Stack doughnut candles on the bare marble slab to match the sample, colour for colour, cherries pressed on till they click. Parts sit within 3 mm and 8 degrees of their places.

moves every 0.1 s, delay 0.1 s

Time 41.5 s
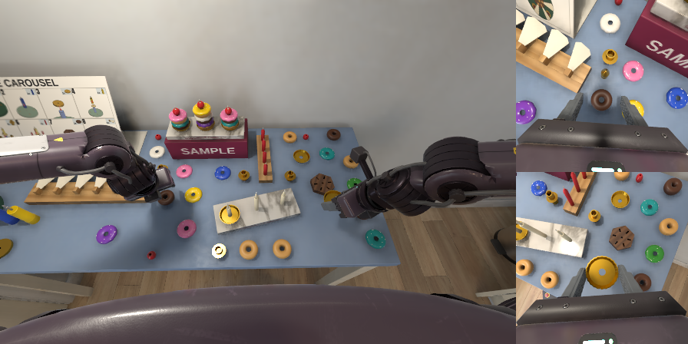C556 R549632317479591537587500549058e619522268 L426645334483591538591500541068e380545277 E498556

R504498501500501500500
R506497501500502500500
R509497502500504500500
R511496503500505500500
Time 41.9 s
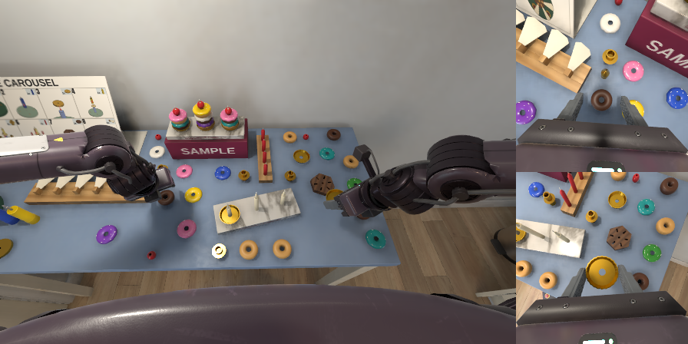C556 R551631318480591537588501547058e620523266 L426645334483591538591500541068e380545277 E498556

R514496503500505499500
R516496503501506499500
R517495503500507500500
R519494503500509500500e506506485
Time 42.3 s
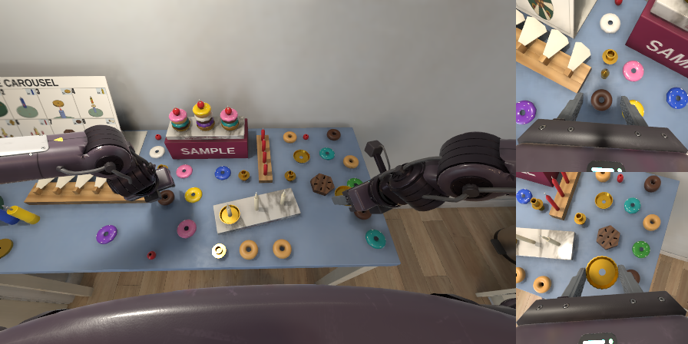C556 R558630320483591539592500539058e622523261 L426645333483591538591500541068e380545277 E498556

R520495503500510500500e509512483
R518496502500510500500e511521484
R514496501500509499500e511529486
R509498500500507499500e510536489
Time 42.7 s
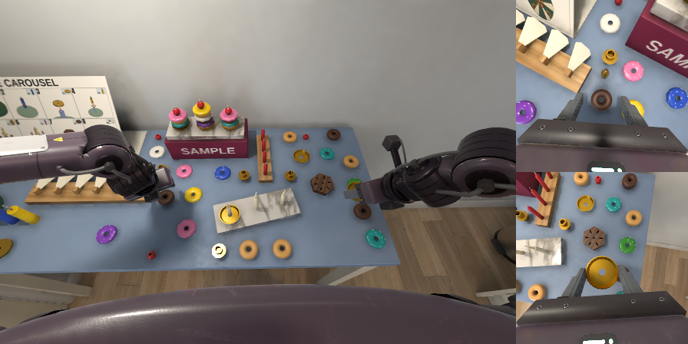C556 R565628321489591541597501525058e626529253 L426645334483591538591500541068e380545277 E498556

R505498499500505500500e509540490
R504499499500504500500e507542490
R503500498e503545491 L500500499
R501500497500502499500
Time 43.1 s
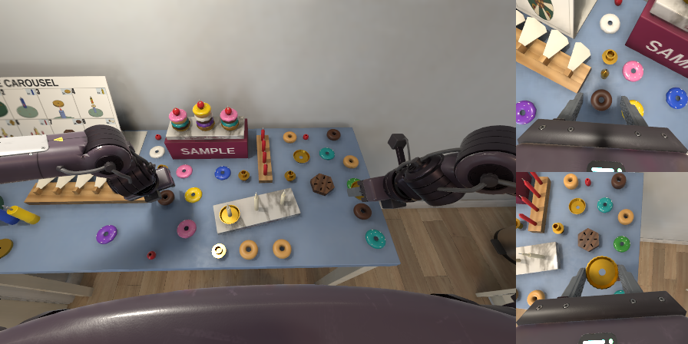C556 R567627322492591541598501518058e630546248 L426644334483591538591500541068e380544277 E498556

R499499498500502499500 Le501500502
R497499498500502500500
R493499499500502500500
R493500500
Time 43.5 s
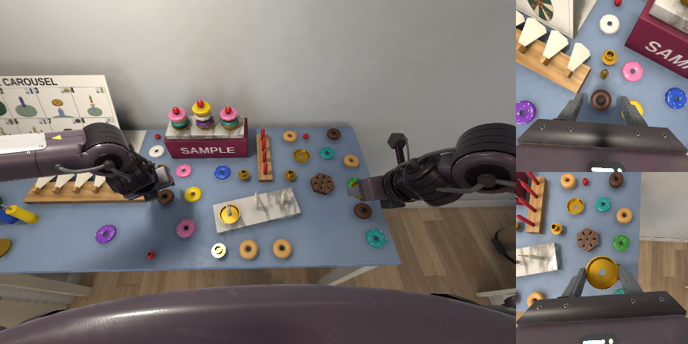C556 R567627322494591542599500515058e629541251 L427644334483591538591500541068e380544277 E498556

R491500500500501500500
R488500500e492484520
R485499500
R482499500500498501500
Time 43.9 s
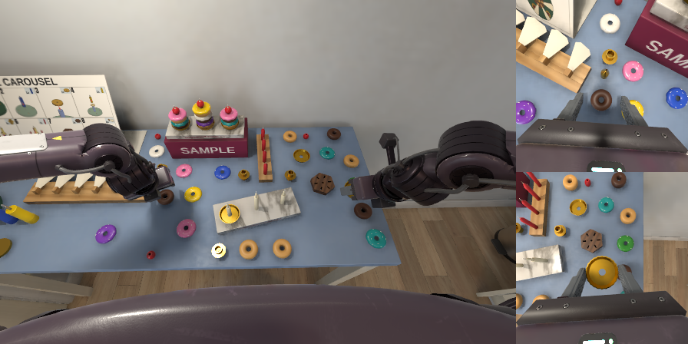C556 R562627322495591542599500513058e625532260 L426644334483591538591500541068e380544277 E498556

R480498500500497501500
R479497500500496500500
R478497500500495500500
R477496500500494500500
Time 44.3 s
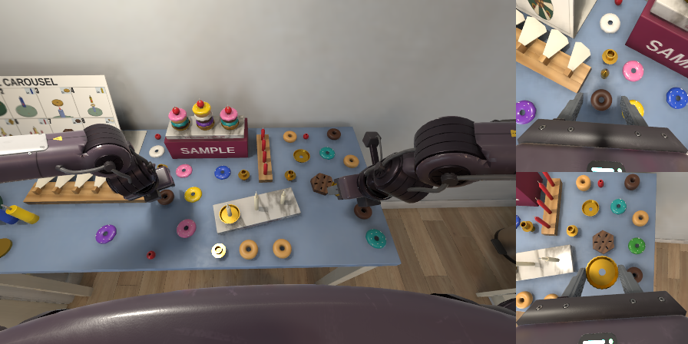C556 R553627323492591541598500518058e619524270 L426644334483591538591500541068e380544277 E498556

R477495500501494500500
R478495500501493500500
R480494500500492500500
R482494499500492501500
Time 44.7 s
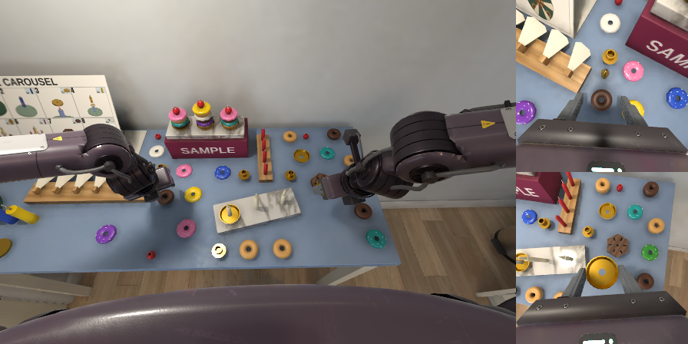C556 R543625323489591541596500528058e611519279 L427644333483591538591500541068e380544277 E498556

R484494499500492501500
R486494499500493500500
R488495500500493500500
R490495500500493500500
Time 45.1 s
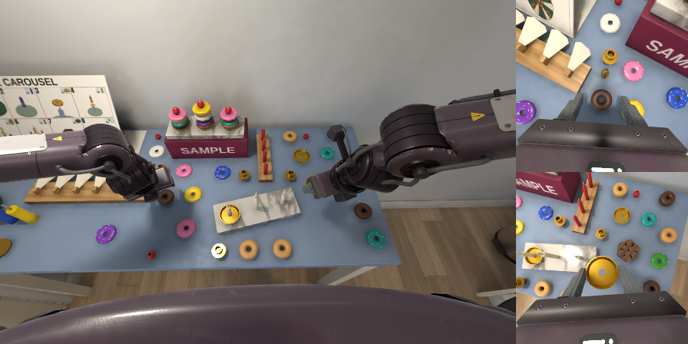C556 R536623323484591539592500539058e608516282 L426644333483591538591500541068e380544277 E498556

R493495500500494500500
R495495500500496500500
R497496500500497500500
R498497500500497500500
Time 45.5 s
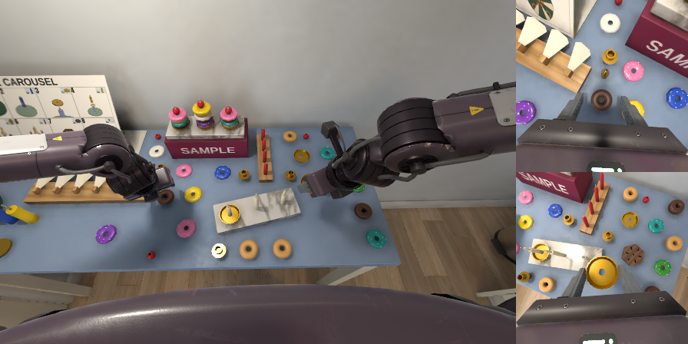C556 R533621324481591537589500546058e606515282 L427644333483591538591500541068e380544277 E498556

R499498500
R500498500500499500500
hold
hold
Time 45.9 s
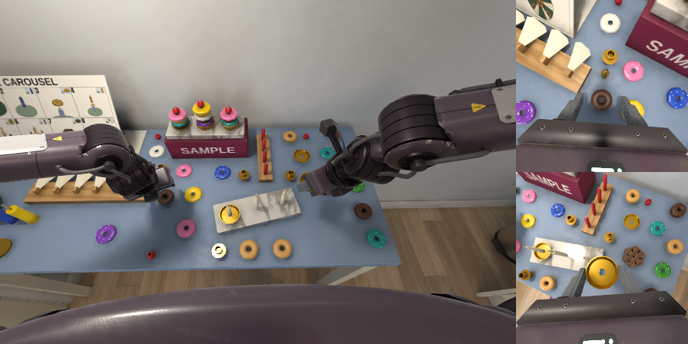C556 R533620324480591537587500549058e606515282 L427644333483591538591500541068e380544277 E498556

R502500498
R505501497
R511503496
R516504495
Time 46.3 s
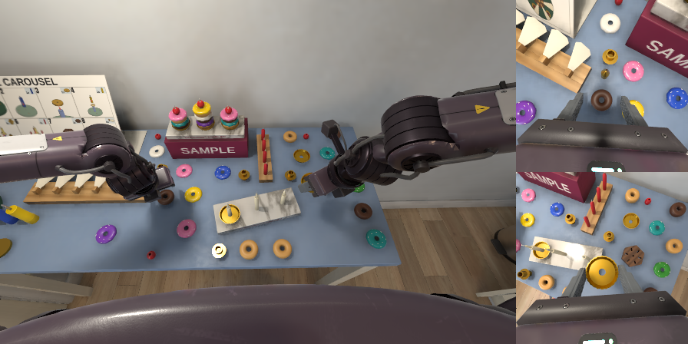C556 R534621324480591537587500549058e608515281 L427644333483591538591500541068e380544277 E498556

R521505494
R526506493
R531508492501500500500
R532510492
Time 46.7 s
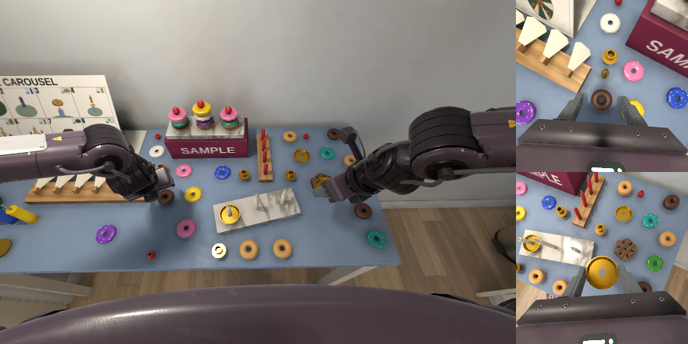C556 R544623321480591537587500549058e616521272 L427644333483591538591500541068e380544277 E498556

R527508492
R522506494
R519505496e516545468
R517504496500500500500e512568463
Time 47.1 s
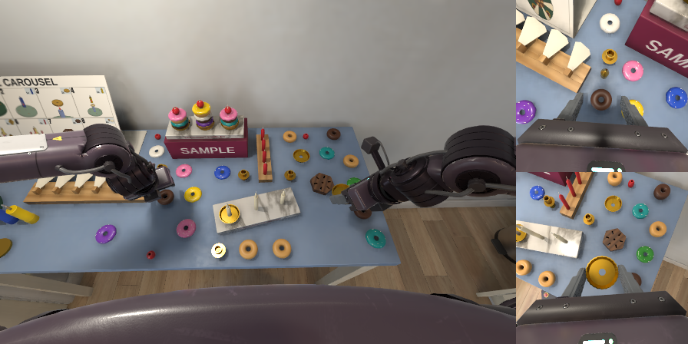C556 R555627319479590537587500549058e627535256 L426644334483591538591500541068e380544277 E498556

R516504494e502578464
R516504494e494564470
R517504494e492539476
R517505494500500499500
